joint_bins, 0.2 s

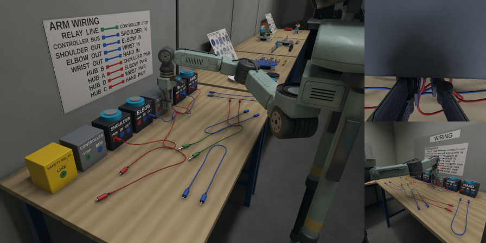R joints 56 99 -83 77 98 -99 20, 793 -175 56, -1 0 -100, 3 -100 0, 12. Torso joints 617. Base. Camera 209 786 547, 41 -79 -46, -88 -47 0

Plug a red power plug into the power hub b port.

126 127 128 125 127 129 127 0 128 128 128 128
